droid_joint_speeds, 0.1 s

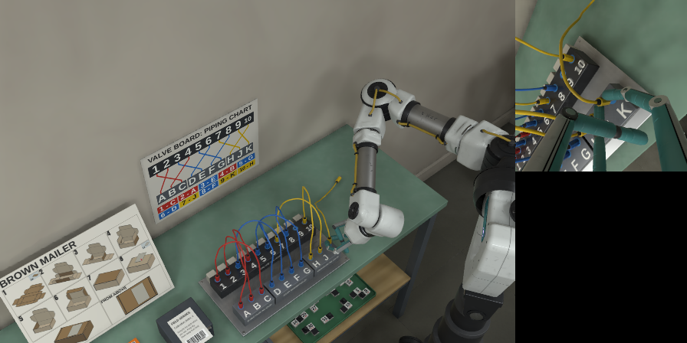R joints 87 32 -110 130 -135 97 131, 428 -128 86, 52 -24 -82, -72 39 -57, 38, tips 0 53 154, 10 3 200, -12 3 201. Torso joints 398. Base. Camera 272 938 1565, 23 -63 -74, -95 -32 -2

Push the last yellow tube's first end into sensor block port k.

[-0.02, 0.01, -0.02, -0.02, -0.03, -0.02, -0.01, 0.87, 0.000, 0.000, 0.000, 0.000, 0.000, 0.000, 0.000, 0.000, 0.000, 0.000, 0.000, 0.000, 0.00]
